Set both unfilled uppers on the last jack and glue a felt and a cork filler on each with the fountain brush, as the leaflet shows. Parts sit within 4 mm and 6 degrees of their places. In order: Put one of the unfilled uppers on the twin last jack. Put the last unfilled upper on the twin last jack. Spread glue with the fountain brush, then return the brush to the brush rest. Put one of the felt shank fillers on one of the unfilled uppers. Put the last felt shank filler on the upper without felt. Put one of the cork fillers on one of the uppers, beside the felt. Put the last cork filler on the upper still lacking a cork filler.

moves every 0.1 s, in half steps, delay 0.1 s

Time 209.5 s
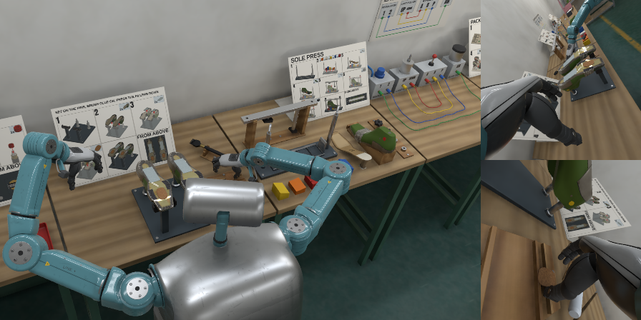C545 R516853582494596529404486526064t515507624i521586625m504586625e606800532 L406788505500600500438500422085t515503625i521403625m504403625e385782432

R504486502500504500500
R502486502498508500500
R502486502494516502500
R500488502492524502500
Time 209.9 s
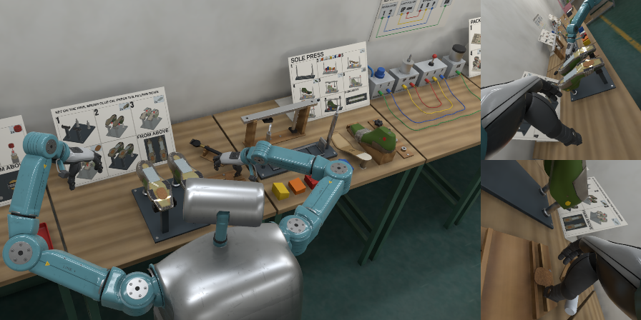C545 R517851583495596528405487529064t515507624i521586625m504586625e606799532 L406788505500600500438500422085t515503625i521403625m504403625e385782432

R500492500492530502500
R498496498492532502500
R500500496492532502500
R502500494492532504500
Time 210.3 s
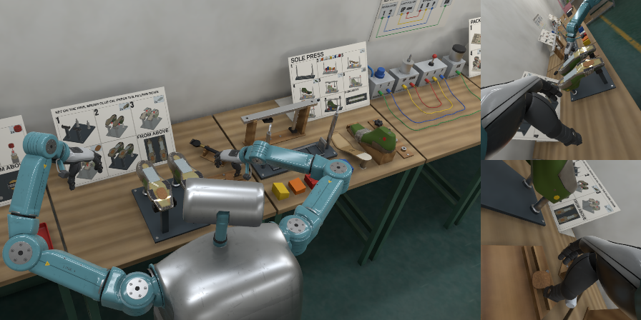C545 R517849582498597523414487549064t515507624i521586625m504586625e606798533 L406788505500600500438500422085t515503625i521403625m504403625e385782432

R502500492492534504500
R502500492490534502500
R502502492490532502500
R504502494490532502500
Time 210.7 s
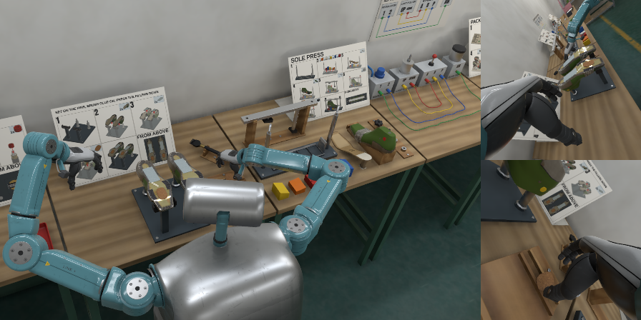C545 R517849581501599517429489569064t515507624i521586625m504586625e604799534 L406788505500600500438500422085t515503625i521403625m504403625e385782432

R506502494492532504500
R506502494492532504500e488494506
R504504494492532502500
R504504494490532502500
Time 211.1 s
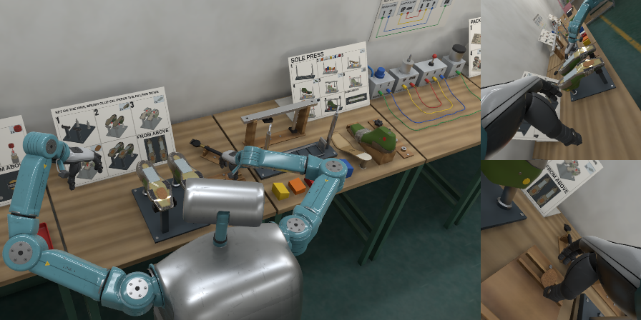C545 R518850579501600510448492585064t515507624i521586625m504586625e602799535 L406788505500600500438500422085t515503625i521403625m504403625e385782432

R504506494490532502500
R504508496492532502500
R502512498494526502500
R500516500494518502500
